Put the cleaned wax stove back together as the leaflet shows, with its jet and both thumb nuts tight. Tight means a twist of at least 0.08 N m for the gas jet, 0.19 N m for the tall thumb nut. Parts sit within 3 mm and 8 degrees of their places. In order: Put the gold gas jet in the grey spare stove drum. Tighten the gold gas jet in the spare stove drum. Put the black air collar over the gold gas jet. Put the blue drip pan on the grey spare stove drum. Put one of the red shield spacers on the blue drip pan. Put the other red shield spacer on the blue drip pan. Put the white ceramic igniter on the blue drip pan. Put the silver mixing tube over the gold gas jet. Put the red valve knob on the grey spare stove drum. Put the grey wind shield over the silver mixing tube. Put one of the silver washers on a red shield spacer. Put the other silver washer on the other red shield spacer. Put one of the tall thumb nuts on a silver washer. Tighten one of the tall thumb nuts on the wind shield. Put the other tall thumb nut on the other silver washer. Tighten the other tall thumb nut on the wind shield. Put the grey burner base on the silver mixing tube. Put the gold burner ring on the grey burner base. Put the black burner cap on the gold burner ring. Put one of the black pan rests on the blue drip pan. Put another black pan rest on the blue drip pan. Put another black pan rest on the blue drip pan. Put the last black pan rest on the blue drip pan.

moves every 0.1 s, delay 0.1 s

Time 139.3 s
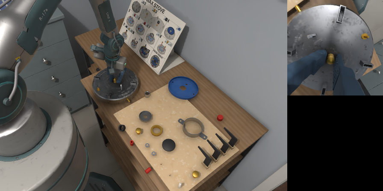C552 R458710437490599502403490524022e452555408

R501501498
R500500499501501500496
R500499499
R500499498500500500500
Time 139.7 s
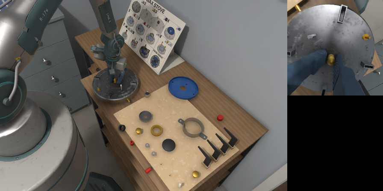C552 R458711437490599503404490525022e452556408

R501499498500500500506
R500499498500500500506
hold
R500499498
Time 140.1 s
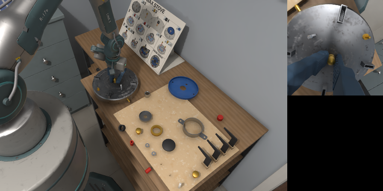C552 R458711437490599503404490525017e452556408

hold
R500499498500500500490
hold
hold
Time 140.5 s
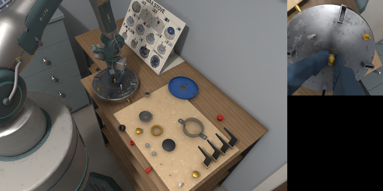C552 R458711437490599503404490525016e452556408

R500499498
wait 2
R500499499500503501500
R500500499500506501500
R501500500501509500500
R501500500501512500500
